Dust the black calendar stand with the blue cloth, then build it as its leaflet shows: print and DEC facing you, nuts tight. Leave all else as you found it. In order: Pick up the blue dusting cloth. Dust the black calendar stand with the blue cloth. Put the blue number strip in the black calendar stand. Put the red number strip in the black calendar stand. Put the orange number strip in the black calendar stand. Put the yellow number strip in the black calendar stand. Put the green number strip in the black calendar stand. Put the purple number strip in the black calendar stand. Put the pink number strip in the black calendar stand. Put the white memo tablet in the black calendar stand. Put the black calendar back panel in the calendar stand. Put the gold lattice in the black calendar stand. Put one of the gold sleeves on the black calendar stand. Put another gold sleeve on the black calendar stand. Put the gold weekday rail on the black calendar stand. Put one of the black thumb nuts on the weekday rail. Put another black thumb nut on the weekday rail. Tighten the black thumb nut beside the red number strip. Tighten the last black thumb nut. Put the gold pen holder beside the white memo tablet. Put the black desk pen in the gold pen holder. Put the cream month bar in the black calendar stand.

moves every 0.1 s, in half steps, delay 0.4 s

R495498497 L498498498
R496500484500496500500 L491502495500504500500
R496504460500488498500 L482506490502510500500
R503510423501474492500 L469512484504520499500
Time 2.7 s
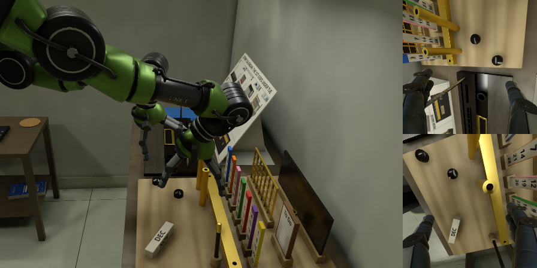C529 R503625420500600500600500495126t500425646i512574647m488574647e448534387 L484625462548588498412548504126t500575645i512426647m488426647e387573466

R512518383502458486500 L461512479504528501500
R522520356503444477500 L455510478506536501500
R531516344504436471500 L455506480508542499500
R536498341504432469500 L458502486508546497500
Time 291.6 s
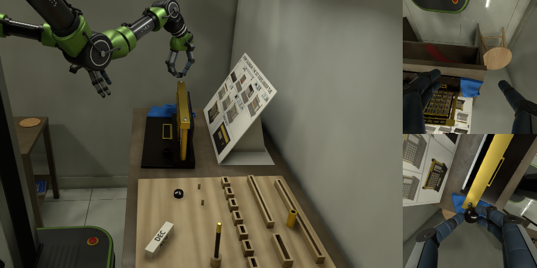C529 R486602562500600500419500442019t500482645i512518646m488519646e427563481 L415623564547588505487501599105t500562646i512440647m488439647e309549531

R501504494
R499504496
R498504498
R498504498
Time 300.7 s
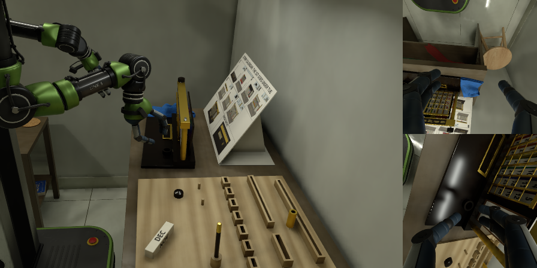C529 R472632492549584521564448556031t500475646i512524647m488523646e394582431 L415622564547588505487501599105t500562646i512440647m488439647e309549530

R500468500e500468500 L500468500e500468500
R500450500e500452500 L500450498e500452500
R500436500e500444502 L500436498e498442500
R500432500e500442500 L500432498e498440500
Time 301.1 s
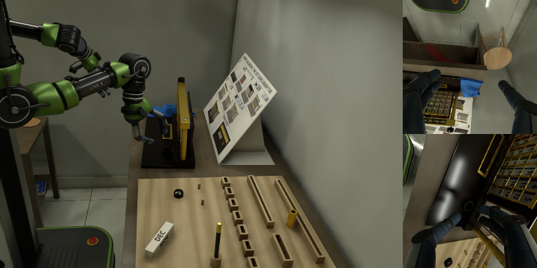C529 R472632492549584522564448556031t500475646i512524647m488523646e394582431 L415622564547588505487501599105t500562646i512440647m488439647e309549530

R500432500e500442500 L500432500e498440500
R500438500e500442500 L500438500e500442500
R500442500e500442500 L500442500e500442500
R500444498e500442500 L500444500e500442500
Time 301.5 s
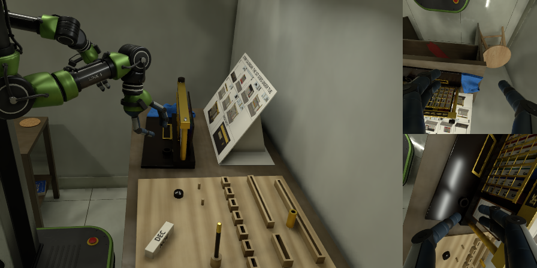C529 R472624492549584522564448556031t500475646i512524647m488523646e394576431 L415614564547588505487501599105t500562646i512440647m488439647e309543530

R500444498e500442500 L500444498e500442500
R500442498e500442500 L500442498e500442500
R500444500e500442500 L500442498e500442500
R500450500e500442500 L500450500e502444500
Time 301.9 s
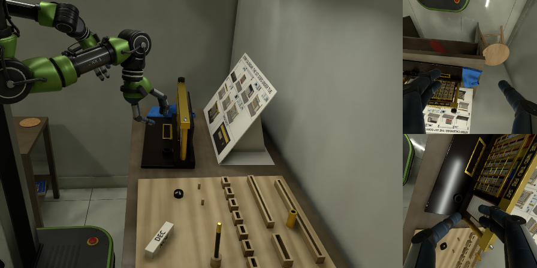C529 R472614492549584522564448556031t500475646i512524647m488523646e394567431 L415605564547588505487501599105t500562646i512440647m488439647e309534530

R500464500e498452498 L500464500e502454500
hold
hold
hold
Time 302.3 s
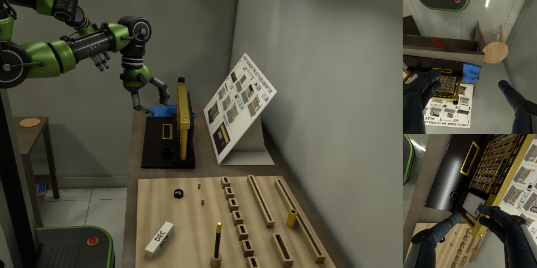C529 R472604492549584522564448556031t500475646i512524647m488523646e394556431 L415595564547588505487501599105t500562646i512440647m488439647e309523531

hold
R503516481501512504500
R509536462499526508500
R514552439502546514500
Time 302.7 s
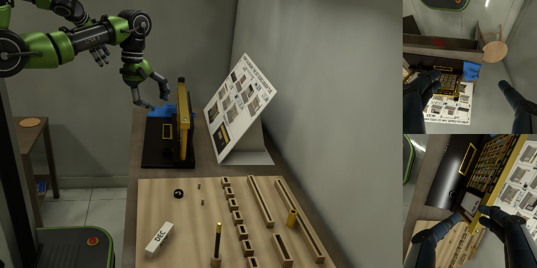C529 R472602492549584522564448556031t500475646i512524647m488523646e394552431 L415592564547588505487501599105t500562646i512440647m488439647e310519530

R516558427503558518500
R519556417507568521500
R524554410509572523500
R532550399509572523500
R539548389507572523500
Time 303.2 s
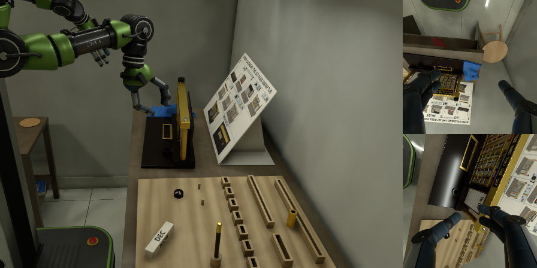C529 R473606488548586516572450549031t500475646i512524647m488523646e394552431 L415592564547588505487501599105t500562646i512440647m488439647e310519530

R543542391507572523500
R543534401509572523500
R541528416511572523500
R538524428512572525500
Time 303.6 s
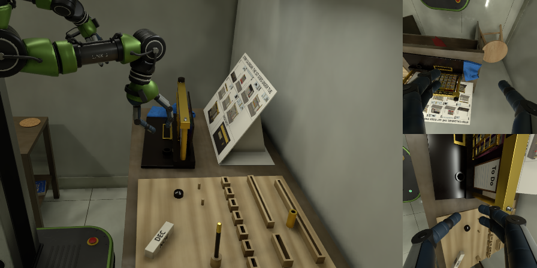C529 R477615474541591503590459516031t500475646i512524647m488523646e395552432 L415592564547588505487501599105t500562646i512440647m488439647e310519530

R537526436514572524500
R538532440514572526500
R538542442516570526500
R538550442518566526500
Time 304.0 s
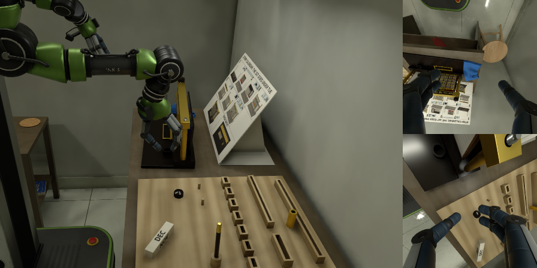C529 R484622456527596494592473473031t500475646i512524647m488523646e404552434 L415592564547588505487501599105t500562646i512440647m488439647e310519530

R531556451515554522500
R523554462512542516500
R513540478
hold
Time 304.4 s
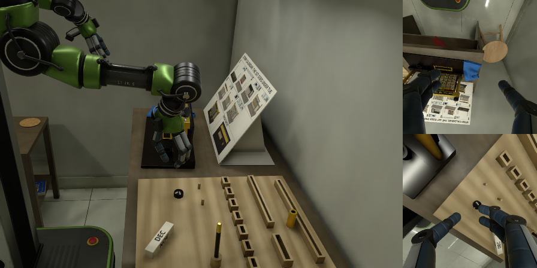C529 R490628447510599494578489438031t500475646i512524647m488523646e416550433 L415592564547588505487501599105t500562646i512440647m488439647e310519530

R501506496502504500500 L496500501
hold
hold
R498500500
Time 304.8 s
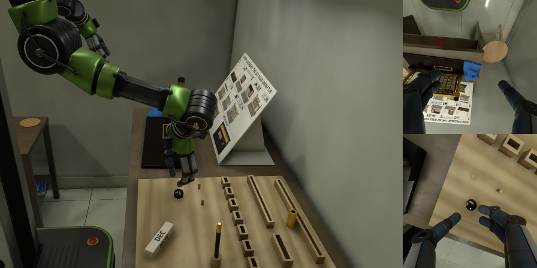C529 R493635441500600500563499423031t500475646i512524647m488523646e424548431 L416592564547588505487501599105t500562646i512440647m488439647e310519530

R498502500
R500516502
R500532502498500500500
R502540502
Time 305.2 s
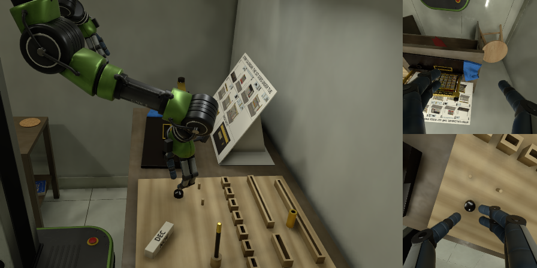C529 R494636441500600500562500422031t500475646i512524647m488523646e425548431 L415592564547588505487501599105t500562646i512440647m488439647e309519530

R500542500
R500538500
R498534500
R498524500
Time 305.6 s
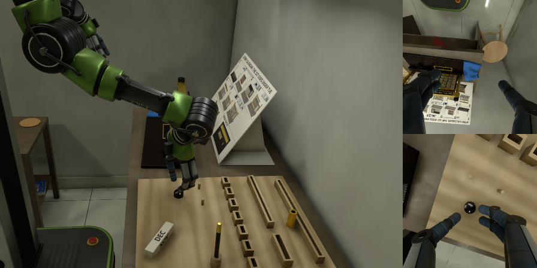C529 R494640441500600500562500422031t500475646i512524647m488523646e427547431 L415592564547588505487501599105t500562646i512440647m488439647e309519530

hold
hold
hold
hold
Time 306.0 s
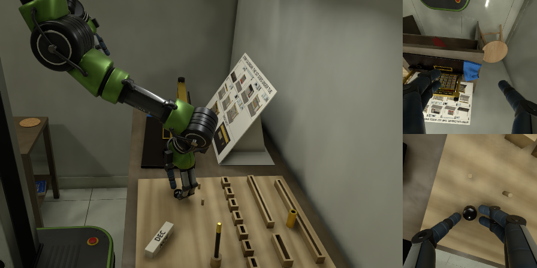C529 R494646441500600500562500422031t500475646i512524647m488523646e431545431 L415592564547588505487501599105t500562646i512440647m488439647e309519530

R498500500
Rt500501500
R496500501
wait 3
Rt500504500i500495500m500497501
Rt500505500i500494500m500496501
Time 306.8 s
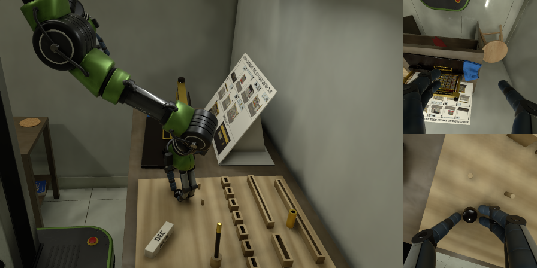C529 R494646441500600500562500422031t500476646i512524647m488523646e431545431 L415592564547588505487501599105t500562646i512440647m488439647e309519530

Rt500505500m500496500
Rt500505500i500494500m500494500
Rt500501499i500498499m500498499
Rt500505498i500495498m500496499
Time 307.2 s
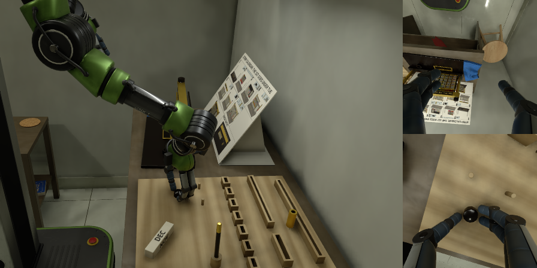C529 R494646441500600500562500422027t500478646i512522647m488522647e431545431 L415592564547588505487501599105t500562646i512440647m488439647e309519530

Rt500509497i500492497m500494498
Rt500511496i500491497m500493498
R498496500i500491497
R498472500i500490497m500493498
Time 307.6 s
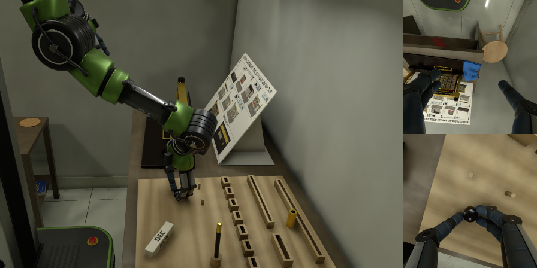C529 R494646441500600500562500422022t500480646i512519647m488518647e431545431 L415592564547588505487501599105t500562646i512440647m488439647e309519530

R500442502t500510497
R510404515504506497500
R518378530505510495500
R529358548507518493500
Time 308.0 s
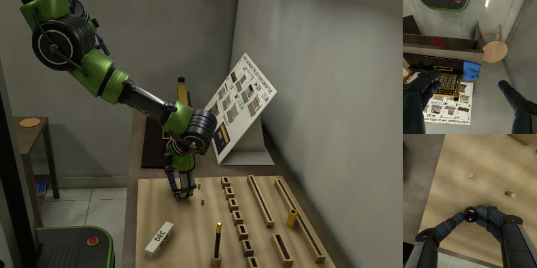C529 R494646441500600500562500422019t500482645i512519647m488518646e431545431 L415592564547588505487501599105t500562646i512440647m488439647e309519530

R532348566507522491500
R521352590507520491500
R502364613
R476388633500502500500
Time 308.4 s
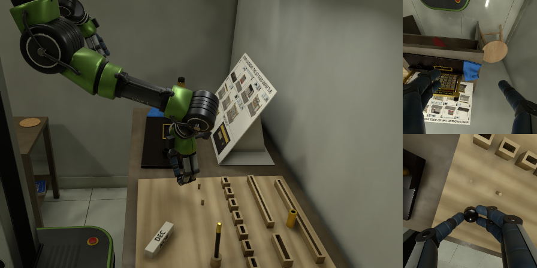C529 R495632444502600501559500420019t500482645i512519647m488517646e424548431 L415592564547588505487501599105t500562646i512440647m488439647e309519530

R462412643497492506500
R457448625493486511500
R463478598493486511500
R476496558
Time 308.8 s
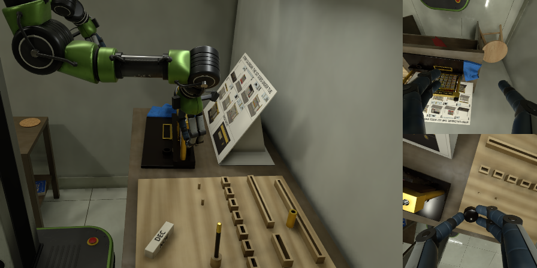C529 R499610457506600503552500414019t500482645i512519647m488517646e419549434 L415592564547588506487501599105t500562646i512440647m488439647e309519530

hold
hold
R496500503502500502500
hold
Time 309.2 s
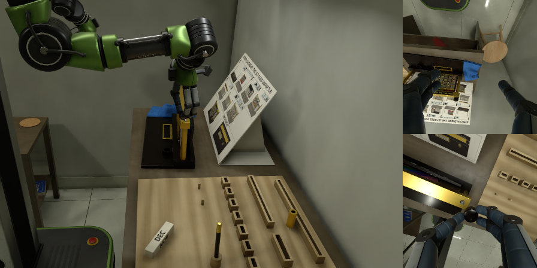C529 R493601476502600500557499418019t500482645i512519647m488517646e419549438 L415592564547588505487501599105t500562646i512440647m488439647e309519530

hold
R500500500
R502502502
R505504505
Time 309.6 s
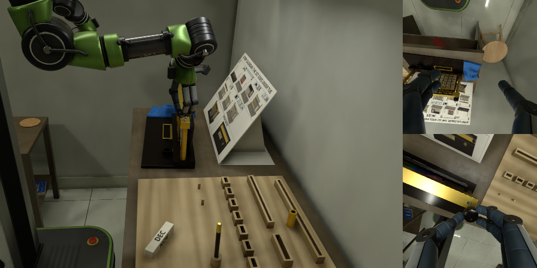C529 R492602479500600500558500418019t500482645i512519647m488517646e419549439 L415592564547588505487501599105t500562646i512440647m488439647e309519530

R507506507
R509506509
R509506509
R510506511
R505506507
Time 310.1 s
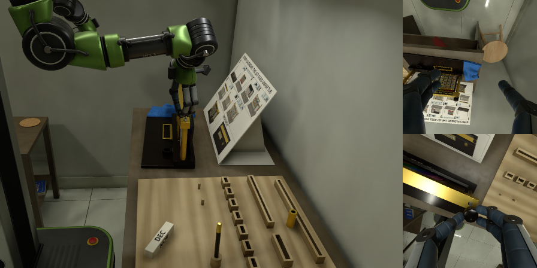C529 R492602479500600500558500418019t500482645i512519647m488517646e420549440 L415592564547588505487501599105t500562646i512440647m488439647e309519530

hold
R498504500
R498504500
R498504498
